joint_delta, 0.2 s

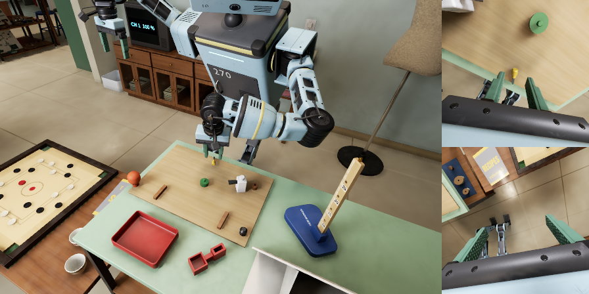R joints 9 126 39 108 125 -90 37, 437 -345 314, 0 0 -100, 0 -100 0, 110. L joints 101 38 -72 107 84 -99 94, 470 161 68, -12 -6 -99, 46 -89 0, 40. Torso joints 350. Base. Camera 1004 532 638, -65 -42 -63, -57 82 4

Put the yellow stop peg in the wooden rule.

L485504490520468516519500 B500500500
